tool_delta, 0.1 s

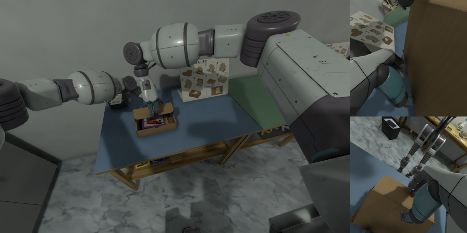R -118 432 463, -6 97 24, 26 24 -93, 58, tips 21 18 153, 30 97 155, 6 98 154. L -156 595 591, 0 100 -1, -93 -1 -37, 60, tips 20 -18 154, 30 -98 154, 6 -98 154. Base. Head -13 48. Camera 645, 0 75 66, 100 0 0

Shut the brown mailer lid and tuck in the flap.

R499500526497500500501t500500500i500500500m500499500 L500500501500500500501t501501500i500500500m500500500 B500500500 E500500
